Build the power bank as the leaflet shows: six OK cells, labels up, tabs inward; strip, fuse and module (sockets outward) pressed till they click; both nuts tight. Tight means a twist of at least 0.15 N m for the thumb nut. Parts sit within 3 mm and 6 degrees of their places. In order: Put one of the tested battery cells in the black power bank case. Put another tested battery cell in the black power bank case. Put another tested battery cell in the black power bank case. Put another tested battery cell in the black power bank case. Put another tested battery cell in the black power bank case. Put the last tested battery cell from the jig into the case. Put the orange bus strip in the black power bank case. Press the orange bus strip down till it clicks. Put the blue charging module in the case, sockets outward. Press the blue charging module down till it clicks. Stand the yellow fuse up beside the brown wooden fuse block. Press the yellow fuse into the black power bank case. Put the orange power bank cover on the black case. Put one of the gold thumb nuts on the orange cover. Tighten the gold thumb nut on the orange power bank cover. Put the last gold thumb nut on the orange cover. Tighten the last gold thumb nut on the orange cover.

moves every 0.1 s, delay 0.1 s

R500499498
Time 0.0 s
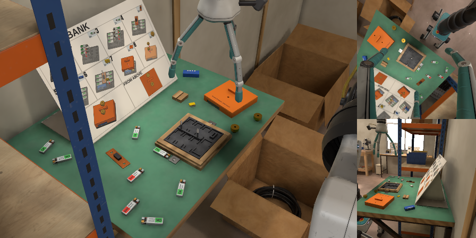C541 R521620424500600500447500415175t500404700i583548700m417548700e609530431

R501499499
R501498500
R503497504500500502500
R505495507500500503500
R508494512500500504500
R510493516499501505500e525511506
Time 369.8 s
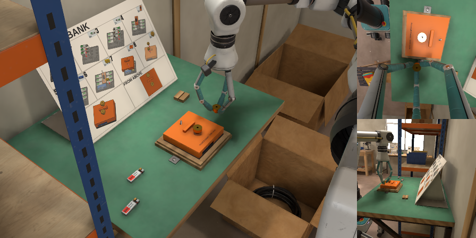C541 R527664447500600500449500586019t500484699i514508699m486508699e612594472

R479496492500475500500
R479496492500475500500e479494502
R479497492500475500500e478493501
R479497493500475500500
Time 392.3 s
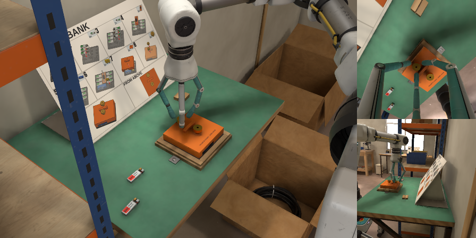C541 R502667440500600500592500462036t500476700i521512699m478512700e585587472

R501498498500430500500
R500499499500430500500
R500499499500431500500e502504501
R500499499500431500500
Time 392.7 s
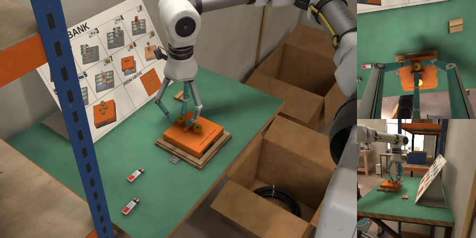C541 R502667440500600500596500527036t500476700i521512699m478512700e585589473

R500499499500431500500
R500498499500430500500
R500498499500430500500e503503501
R500498498500430501500
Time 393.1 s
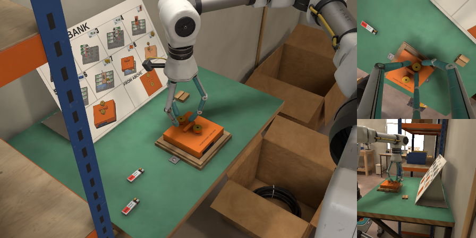C541 R502667440501600500544500590036t500476700i521512699m478512700e584590473

R500498498500430500500
R500499498500430500500
R500499498500430500500e502504501
R500499498500430500500
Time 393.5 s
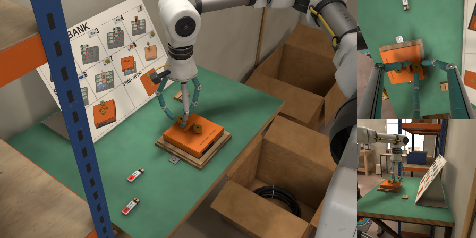C541 R502667440500600500470500595036t500476700i521512699m478512700e584591473

R501499499500431500500
R501500499500431500500e503505501
R501501499500432500500
R500502499500441500500
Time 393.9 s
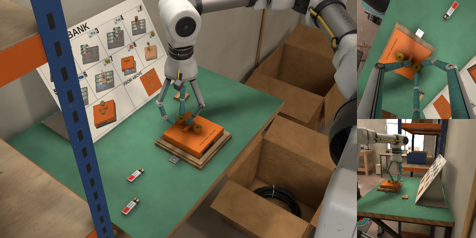C541 R502667440500600500413500549036t500476700i521512699m478512700e585592473

R500502498500453500500
R500502499500470500500
hold
R500501499501493500500
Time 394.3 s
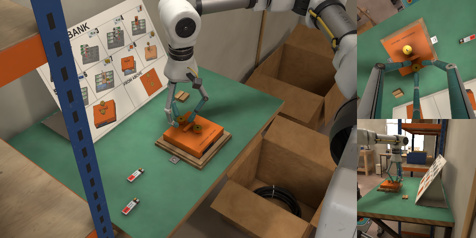C541 R502667440500600500400500504036t500476699i521512699m478512700e585593473

hold
Rt500498501
hold
Rt500501501i498499501m503498500
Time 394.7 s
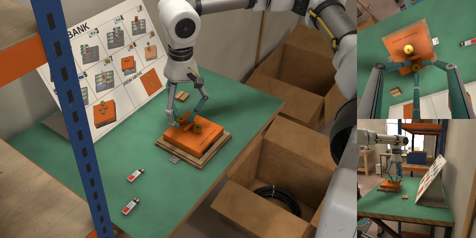C541 R502667440500600500400500498036t500477699i521512699m478512700e584593473

Rt500508500i494497500m508495499
Rt500512500i490494500m511494500
Rt500504499i496498499m504498499
Rt500504498i493496498m508496497
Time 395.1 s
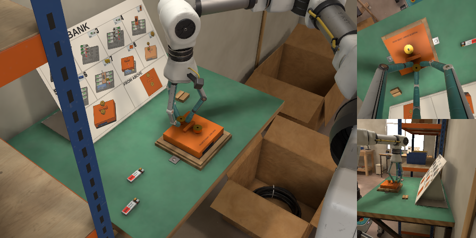C541 R502668440500600500400500498021t500484700i515508700m485509700e584593473

Rt500509496i489494495m512492494
R501499499500502500500
R501499499500507500500e503497500
R501499499500514500500i490494496
R500499499500521500500
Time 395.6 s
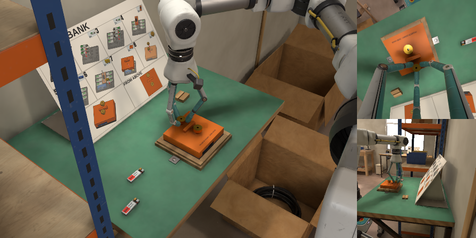C541 R502668440500600500400500502019t500484698i514508699m487509699e584593473

R500499498500527500500i489494496m510492496
R500499499500537500500
R500499499500547500500
R501499499500555500500e503498500
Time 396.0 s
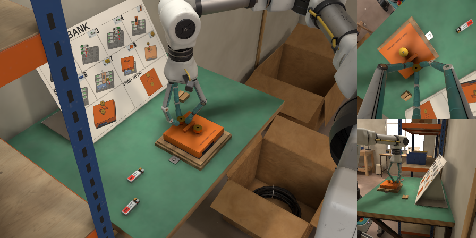C541 R502668440500600500404500527019t500484699i514508698m487509699e584592473

R501499498500558500500m509491496
R501499498500560500500
R500499498500560500500
R500499498500560500500e502497500
